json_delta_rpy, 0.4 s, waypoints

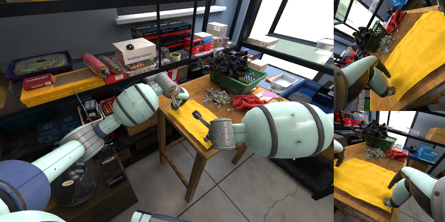R 495 -80 755, 23 25 -94, 73 -68 0, 17, tips 15 25 124, 15 69 125, 7 43 74, -10 40 66. L 649 76 754, 23 25 -94, -72 69 1, 17, tips 15 -25 124, 15 -69 125, 7 -43 74, -10 -40 66. Camera 128 18 1205, 72 15 -68, 21 -98 0

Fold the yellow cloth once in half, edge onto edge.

{"right": {"position": {"x": -1.4, "y": 1.0, "z": -23.0}, "rotation": {"roll": 0.0, "pitch": 0.0, "yaw": 0.5}, "grip": 0.17, "thumb": {"thumb_x": 0.0, "thumb_y": -0.2, "thumb_z": -0.1}, "index": {"index_x": -0.1, "index_y": -0.3, "index_z": 0.0}, "middle": {"middle_x": -0.1, "middle_y": 0.1, "middle_z": -0.6}, "ring": {"ring_x": 0.0, "ring_y": 0.0, "ring_z": 0.1}}, "left": {"position": {"x": -1.6, "y": 0.8, "z": -22.8}, "rotation": {"roll": 0.0, "pitch": 0.2, "yaw": 0.4}, "grip": 0.18, "thumb": {"thumb_x": -0.1, "thumb_y": -0.1, "thumb_z": 0.0}, "index": {"index_x": 0.1, "index_y": 0.1, "index_z": -0.3}, "middle": {"middle_x": -0.9, "middle_y": -0.2, "middle_z": -0.1}, "ring": {"ring_x": 0.0, "ring_y": 0.1, "ring_z": -0.8}}}
